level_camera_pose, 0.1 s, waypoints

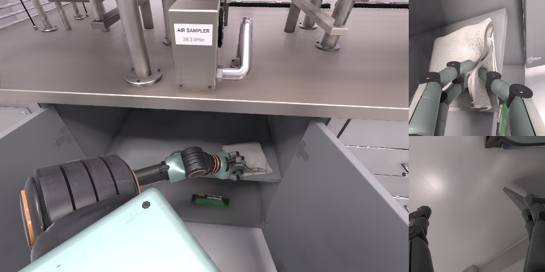R 365 672 -85, 0 100 0, -64 0 76, 126, tips 0 -75 146, 12 74 147, -12 74 147. L 132 584 441, 69 60 40, 6 50 -87, 3, tips 0 10 147, 12 -12 147, -12 -8 148. Head 50 44. Camera 1021, 0 70 72, 100 0 0
R591668229500600500436500576126t500500500i500500500m500500500 L533646360569560540506550413003t500500500i500500500m500500500 E500500

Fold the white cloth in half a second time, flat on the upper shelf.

L534645361569561539506549413001t500498499i500504500m500504498 E500501
